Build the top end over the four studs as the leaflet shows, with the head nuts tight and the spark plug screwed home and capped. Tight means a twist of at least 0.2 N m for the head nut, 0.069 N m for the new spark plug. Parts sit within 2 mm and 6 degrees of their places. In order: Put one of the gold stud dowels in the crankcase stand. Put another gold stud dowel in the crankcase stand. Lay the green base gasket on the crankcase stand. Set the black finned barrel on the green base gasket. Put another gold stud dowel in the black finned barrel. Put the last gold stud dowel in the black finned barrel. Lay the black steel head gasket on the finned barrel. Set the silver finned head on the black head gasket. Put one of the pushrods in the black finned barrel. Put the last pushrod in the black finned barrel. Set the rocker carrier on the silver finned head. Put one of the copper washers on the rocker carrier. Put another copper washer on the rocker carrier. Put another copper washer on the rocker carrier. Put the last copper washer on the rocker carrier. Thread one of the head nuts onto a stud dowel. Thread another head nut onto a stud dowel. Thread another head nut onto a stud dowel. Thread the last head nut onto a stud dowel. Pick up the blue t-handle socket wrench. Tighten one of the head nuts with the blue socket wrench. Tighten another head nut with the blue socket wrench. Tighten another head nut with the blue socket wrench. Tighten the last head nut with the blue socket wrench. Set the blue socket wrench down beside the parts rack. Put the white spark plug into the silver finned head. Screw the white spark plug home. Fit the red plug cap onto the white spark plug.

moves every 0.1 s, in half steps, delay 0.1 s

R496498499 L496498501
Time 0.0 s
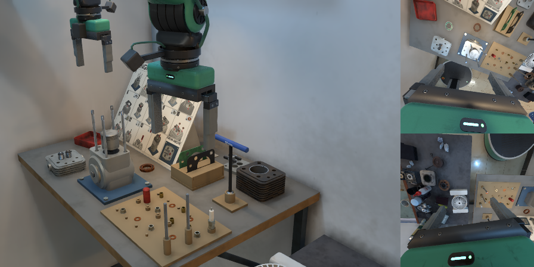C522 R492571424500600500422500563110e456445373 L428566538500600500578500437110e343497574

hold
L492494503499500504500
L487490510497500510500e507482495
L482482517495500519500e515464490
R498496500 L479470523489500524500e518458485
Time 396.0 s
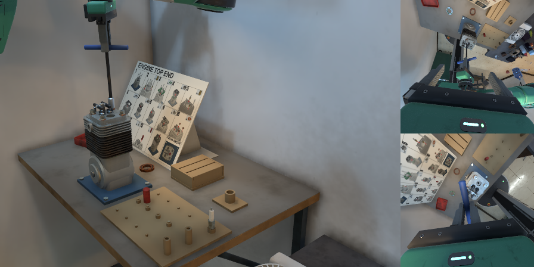C522 R436555543501600500482500402013e507509484 L458513578472583452579491439110e381458589

R498498500500618500500
R498500500502618500500
R498500498502618500500
R498500498502618500500
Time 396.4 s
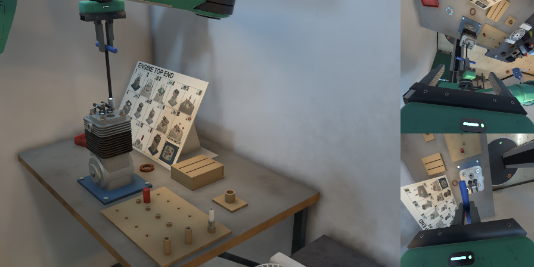C522 R436555543501600500412500453013e506512484 L458513579472583452579491439110e381458589

R498500500502620500500e498512498
R498500500502620500500e500500500
R496498501502618500500e506480499
R496498501502618500500
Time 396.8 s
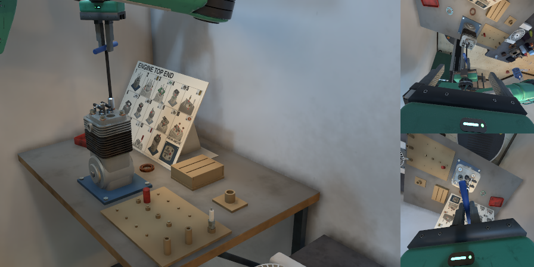C522 R436555543500600500408500539013e506515484 L458513579472583452579491439110e381458589

R498500500502620500500
R498500500502620500500
R498500500502618500500e498512498
R498500500502610498514
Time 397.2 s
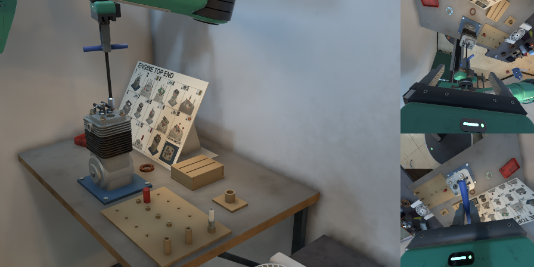C522 R436555543500600500473500596013e506515484 L458513578472583452579491439110e381458589

R498500500502570498509
hold
R496498499
hold
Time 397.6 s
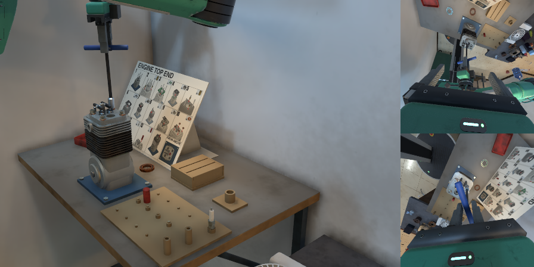C522 R436555543500600500515500599022e505517484 L458513579472583452579491439110e381458588

R496498499500500500500
hold
hold
R498474500500450500540e507466503
R498454500500400500540e509432509
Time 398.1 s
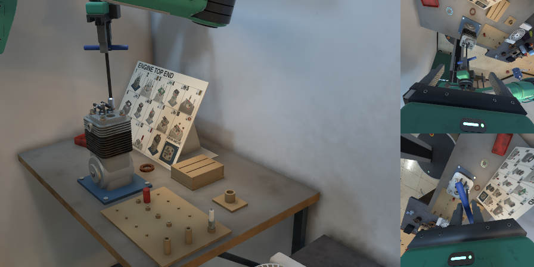C522 R436555543500600500510500599022e505517484 L458513579472583452579491439110e381458588

R496464499500382500540e509444505
R495488497500382500540e504476499
R497498496498382500524
R500498498500382498500
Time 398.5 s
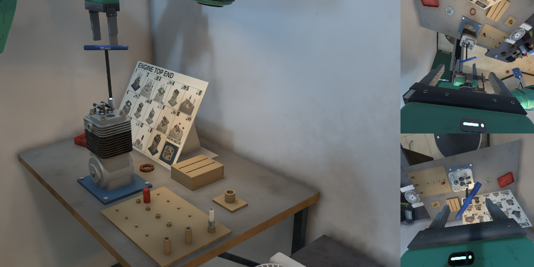C522 R436549543500600500430500572091e507506485 L458513579472583452579491439110e381458589

R498498500500382500500
R496498501500380500500
R496498501500380498500
R496498501500382498500
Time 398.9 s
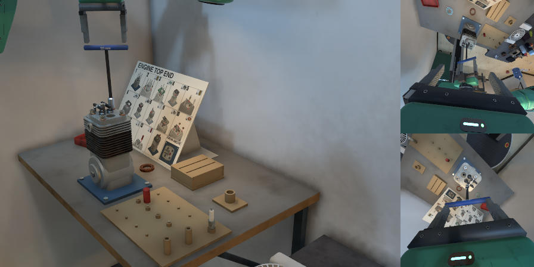C522 R437549543500600500400500490091e507505485 L458513579472583452579491439110e381458589

R496498499498382500500e500488502
R496498499498382500500
R498498498500382498500
R498498498500382498500
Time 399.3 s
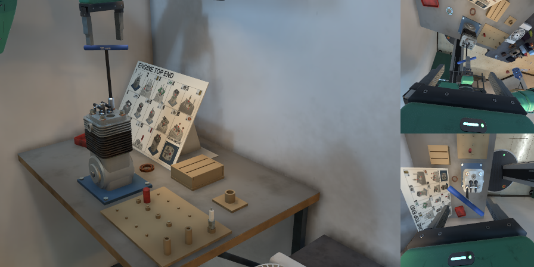C522 R436549543500600500445500417091e507503485 L458513579472583452579491439110e381458589

R498498498500380500500
R496498501500380500500
R496498501500382500500e502488500
R496498499500382500500
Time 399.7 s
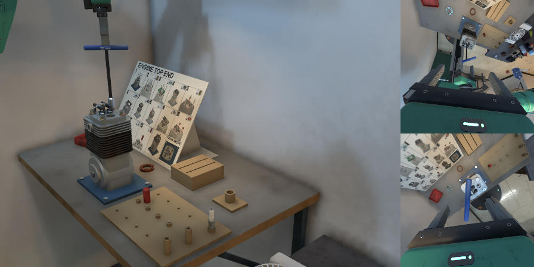C522 R436549543501600500531500405091e507502485 L458513579472583452579491439110e381458589

R498498498500382500500
R498498498500382498500
R498498498500382498500
R496498501500380500500
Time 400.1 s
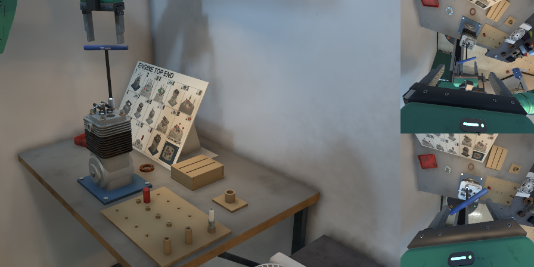C522 R436549543501600500593499464091e508501485 L458513579472583452579491439110e381458589

R496500501500380500500
R498504498500390500500e498496500
R498522498500432500500
R498538498500476500500
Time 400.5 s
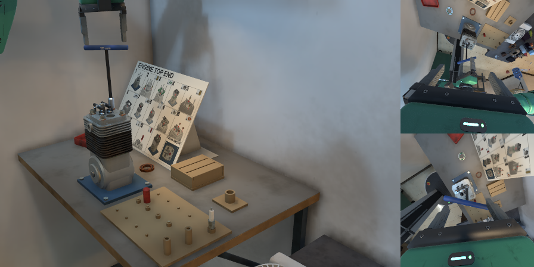C522 R436550543501600501590499544091e508500485 L458513579472583452579491439110e381458589

R498530498
hold
hold
hold
R498498500500550500460
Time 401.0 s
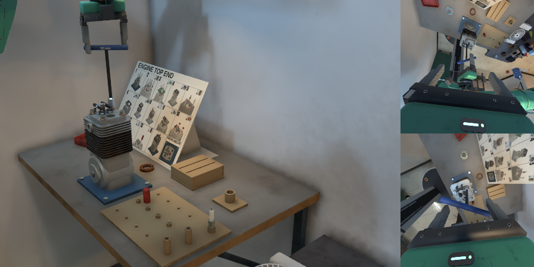C522 R436555543500600500588500548091e508503484 L458513579472583452579491439110e381458589

R498498500500598500460
R496500501500616500460
R496498499500618500460e500506500
R496498499500620500490
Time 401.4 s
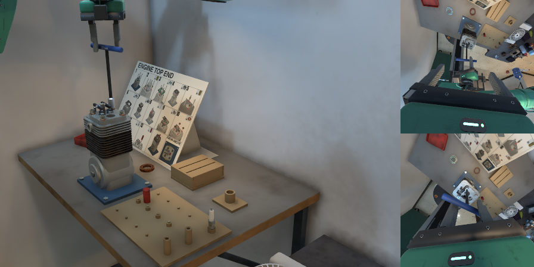C522 R436555543500600500600500492040e507505484 L458513579472583452579491439110e381458589

R496498499500620498489
R496498499500618500500
R498498500502618500500
R498500500502620500500
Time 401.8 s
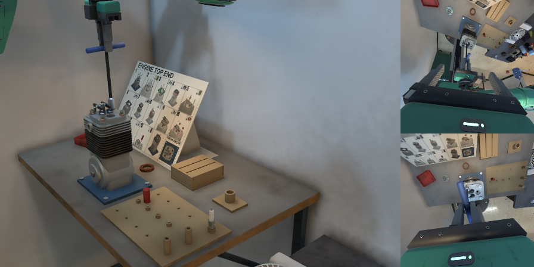C522 R436555543500600500556500417014e507507484 L458513579472583452579491439110e381458589

R496500501500620500500
R496500501500618500500e496510503
R496500499500618500500
R496500499500618500500
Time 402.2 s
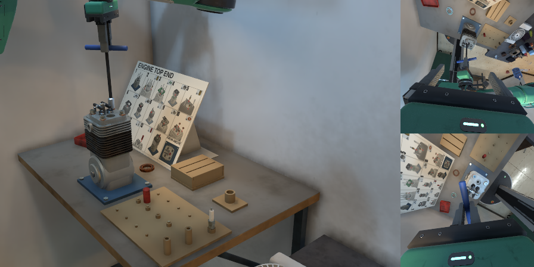C522 R436555543501600500471500404013e507510484 L458513578472583452579491439110e381458588

R498500498502618500500
R498500500502620500500
R498502500502620500500
R496500501502618500500e498514498
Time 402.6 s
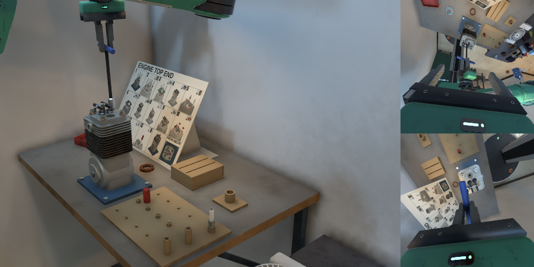C522 R437555543501600500403501474013e506514484 L458513578472583452579491439110e381458589

R496500499502618500500
R498500500502618500500e504492497
R498500500502618500500e508480497
R498500500502620500500
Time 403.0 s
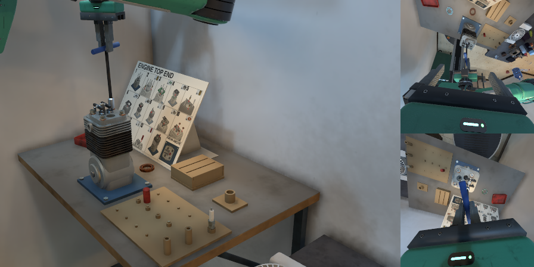C522 R436555543501600499413501549013e506514484 L458513579472583452579491439110e381458589

R498500500502620500500
R498500500502618500500
R498500500502610498514
R498500500502570498509e500506498
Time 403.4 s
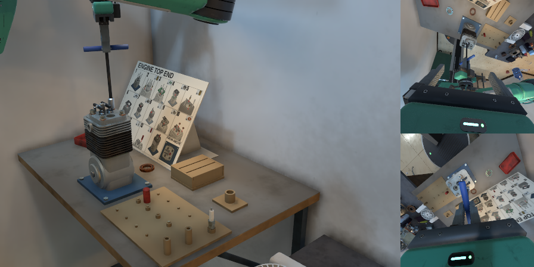C522 R436555543500600499483501599013e505516484 L458513579472583452579491439110e381458588

hold
R498498498502504500500
hold
hold
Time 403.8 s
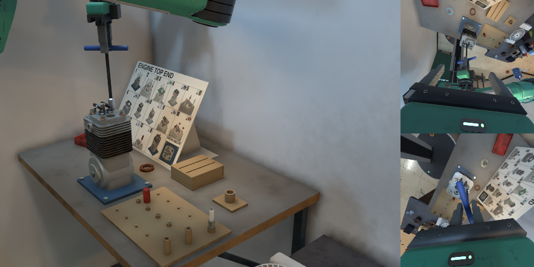C522 R436555543500600500515500599022e505516484 L458513579472583452579491439110e381457589

hold
R496474501500450498540e507466507
R496454503500400498540e510432513
R496464501500384500540e509446505
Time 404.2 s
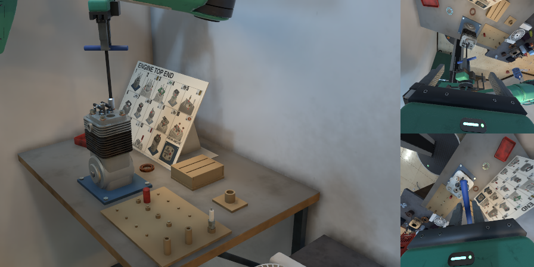C522 R436552543501600500489500599036e506514484 L458513579472583452579491439110e381458589

R496488499498384500540e506476499
R498498498498382500526
R498498500500382500500
R498500498500382500500
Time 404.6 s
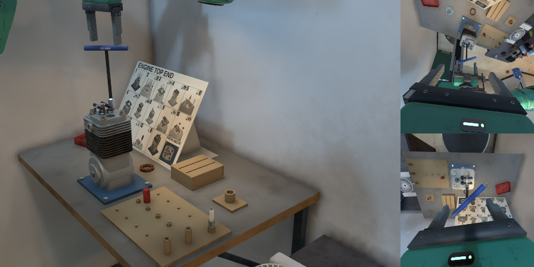C522 R437549543500600500417500555090e507506485 L458513579472583452579491439110e381458589

R496500499500382498500
R496498499500382498500
R496502499500390500500e500490500
R497522496500432500500
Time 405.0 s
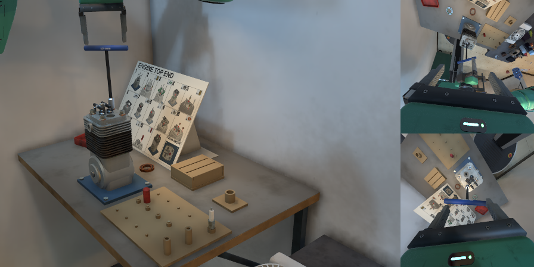C522 R436549543500600500404500471090e507505485 L458513579472583452579491439110e381458588

R499540496500476498500
R497530496
R496508501500500500500
R496498501
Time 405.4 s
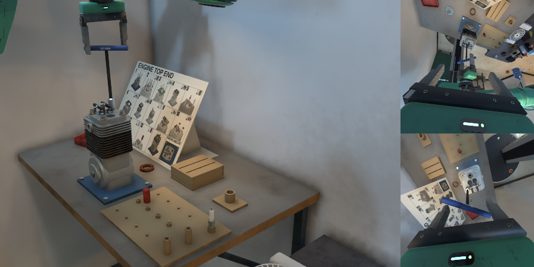C522 R437555543501600500412501452090e507507484 L458513579472583452579491439110e381458589

hold
R498498498500500500460
R498498498500500500460
R498500498500500500460
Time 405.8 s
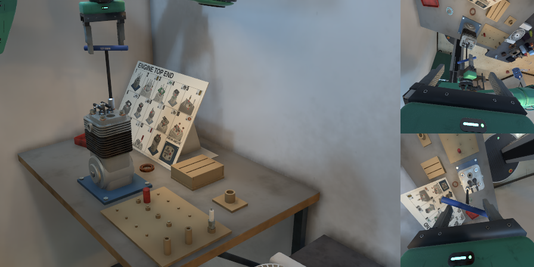C522 R437555543500600500412500452064e507507484 L458513579472583452579491439110e381458589

R496500499500500500460
R496498499500500500460
R496498501500500500476
hold
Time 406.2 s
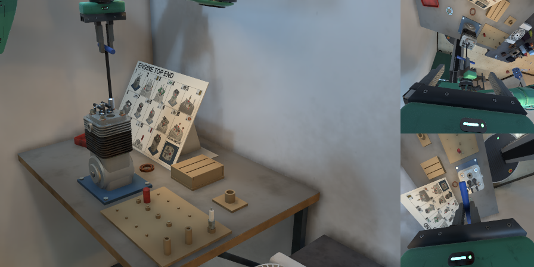C522 R437555543500600500412500452013e507507484 L458513579472583452579491439110e381458589

hold
R498498498500504500500
R498498498500524500500
R496498499500544498500
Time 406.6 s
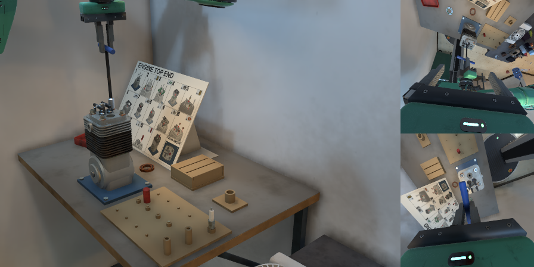C522 R437555543500600500411500455013e507507484 L458513579472583452579491439110e381458589

R496498501500552498500
R496498501500554500500
R498498500502554500500
R498498498502554500500
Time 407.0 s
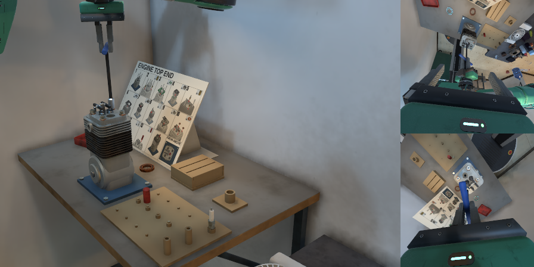C522 R436555543500600499400500493013e507508484 L458513579472583452579491439110e381458589

R498498500502554500500
R498498500502554500500
R498498500500554498500
R498498502502554498500e498502502
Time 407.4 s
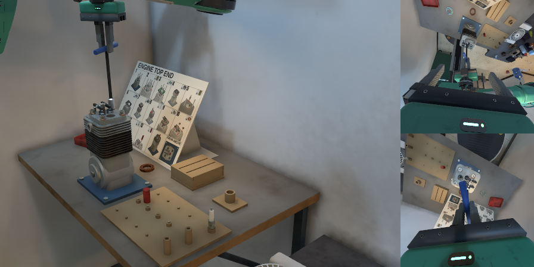C522 R436555543500600500407500537013e507511484 L458513579472583452579491439110e381458589

R496498501502556498500
R496498501502556500500
R498498500502556500500
R498498500502554500500
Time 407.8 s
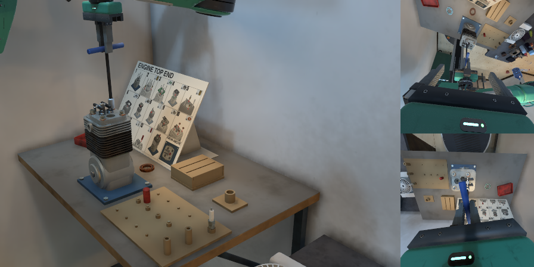C522 R436555543500600500429500571013e506512484 L458513579472583452579491439110e381458589

R498498500502542500500
R498498500502528500500
R498498500502522500500
R498498500502522500500
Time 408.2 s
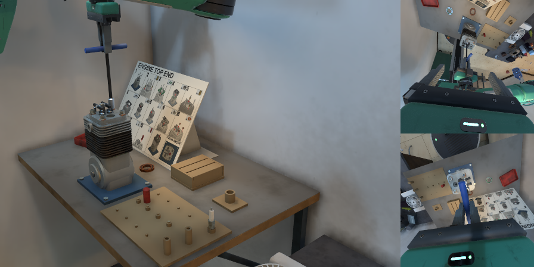C522 R436555543500600500446500584013e506513484 L458513579472583452579491439110e381458589

R498498500502522500500e500496500
R498498500502522498500
R498498500502524498500
R498498500502524500500
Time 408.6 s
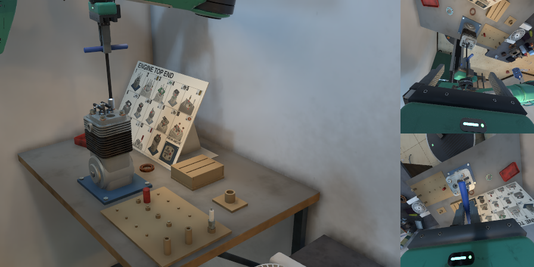C522 R436555543500600500457500590013e506512484 L458513579472583452579491439110e381458589

R498498498500498500500
hold
hold
hold
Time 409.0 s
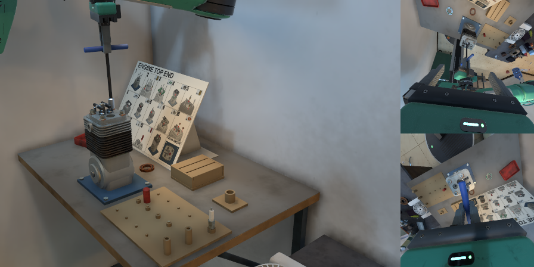C522 R436555543500600500458500591013e506513484 L458513579472583452579491439110e381458588

hold
R496486501
R498474500500498498500
R502468498500496500500
R509474493500492500500
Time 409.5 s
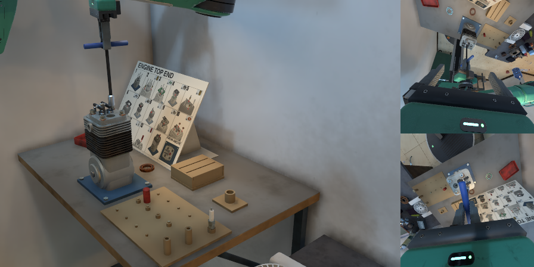C522 R437552543500600500457500590013e506511485 L458513579472583452579491439110e381458589

R524492486500484500500
R540512480500474500500
R558530470500462500500
R572540464500452498500
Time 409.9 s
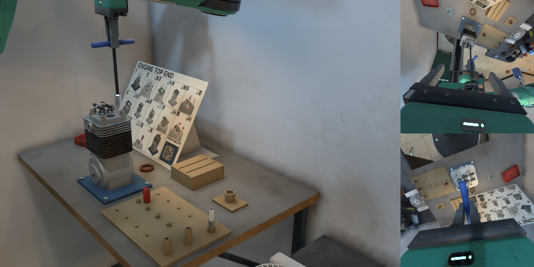C522 R444553540500600500444500583013e509510478 L458513579472583452579491439110e381458589

R587548457500444498500
R595554454500438500500e519498390
R599558454500436500500e513496391
R601558455500436498500e506496400
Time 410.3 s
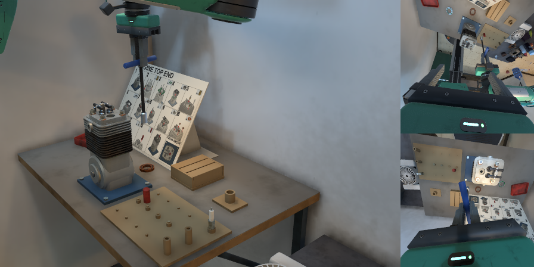C522 R463564531500600500414500551013e514511456 L458513578472583452579491439110e381458589

R601554455500436498500e500494413
R599552456500436498500e497490422
R599550456500436498500
R599550454500434498500
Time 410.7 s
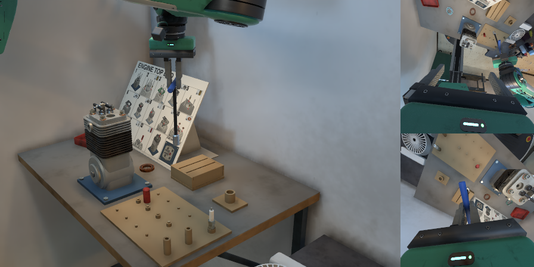C522 R486577521500600500400500506013e514510435 L458513579472583452579491439110e381458589

R600554452500434498500
R600556452500438498500
R589548457498444498500
R574538463500450498500
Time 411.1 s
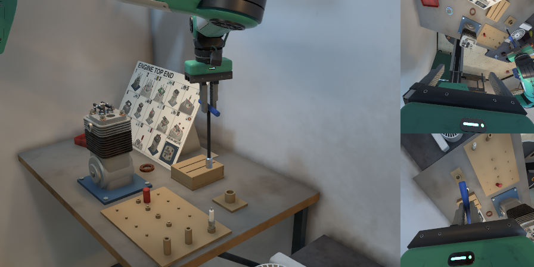C522 R508590511500600500408500460013e512509422 L458513578472583452579491439110e381458589

R555532472500462500500
R537528479500474500500
R516524488500484498500
R503522495
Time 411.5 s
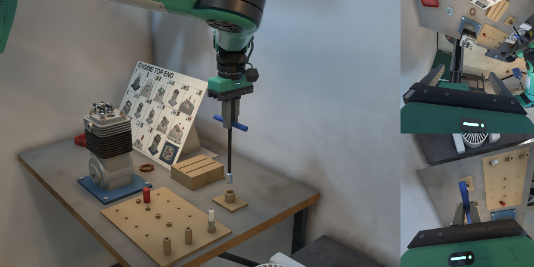C522 R520597505500600500422500438013e511509418 L458513579472583452579491439110e381458589

R498512500e504500516
R496502501e503496508
hold
hold
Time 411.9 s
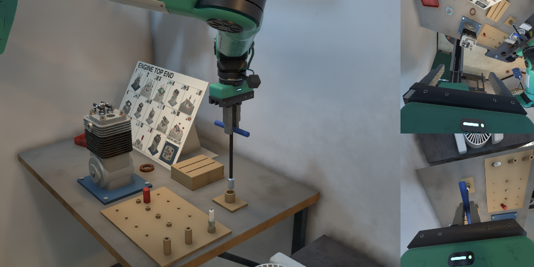C522 R520600505501600500422501437013e512509419 L458513579472583452579491439110e381458589

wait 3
R498498500
R498502498
R495506497
R493508497
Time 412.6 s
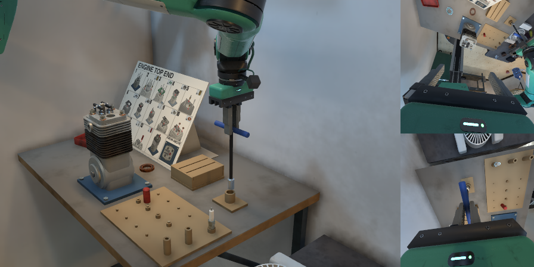C522 R520601505501600500422501437013e511509419 L458513579472583452579491439110e381458589

R493508497
R495508497
R498508498
R498508500
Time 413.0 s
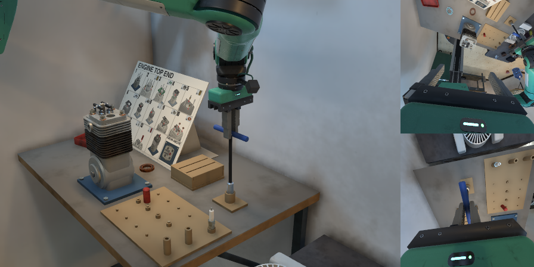C522 R519603504501600500422501437013e511510419 L458513579472583452579491439110e381458589

R496508501
R496508501
R498508500
R498508498
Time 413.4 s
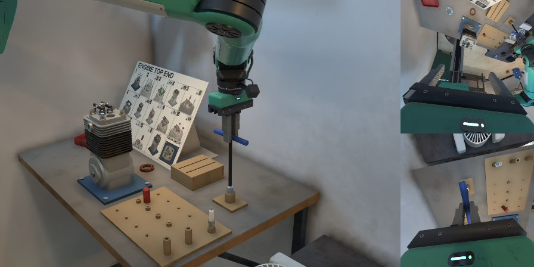C522 R519606504501600500422501437013e511511420 L458513579472583452579491439110e381458589

R496508501
R496508501
R498508498
R498506498
